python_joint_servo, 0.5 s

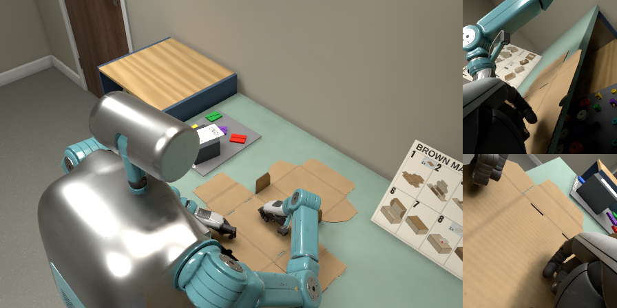R joints 46 13 -47 76 64 -73 -51, 479 -22 -2, 1 -2 -100, 4 100 -2, 27, tips 16 17 106, 17 75 106, 6 44 74. L joints -2 36 -38 124 33 -33 -12, 327 49 1, 24 -34 -91, -52 74 -42, 28, tips 17 -17 107, 16 -76 108, 6 -44 75. Torso joints 346. Base. Camera -238 -596 1146, 50 54 -67, 73 -68 0
right.servo_j([0.810, 0.228, -0.823, 1.320, 1.111, -1.275, -0.883])
right.gripper.move(0.027)
right.move_thumb(0.016, 0.017, 0.106)
right.move_index(0.017, 0.075, 0.106)
right.move_middle(0.006, 0.044, 0.074)
left.servo_j([-0.031, 0.626, -0.664, 2.170, 0.580, -0.582, -0.213])
left.gripper.move(0.028)
left.move_thumb(0.017, -0.017, 0.107)
left.move_index(0.016, -0.076, 0.108)
left.move_middle(0.006, -0.044, 0.075)
torso.move(0.346)
base.move(0.000, 0.000, 0.000)

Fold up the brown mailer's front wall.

right.servo_j([0.805, 0.220, -0.833, 1.284, 1.103, -1.265, -0.901])
right.gripper.move(0.031)
right.move_thumb(0.016, 0.016, 0.107)
right.move_index(0.014, 0.084, 0.112)
right.move_middle(0.006, 0.043, 0.073)
left.servo_j([0.100, 0.459, -0.564, 2.288, 0.419, -1.014, 0.013])
left.gripper.move(0.027)
left.move_thumb(0.015, -0.018, 0.106)
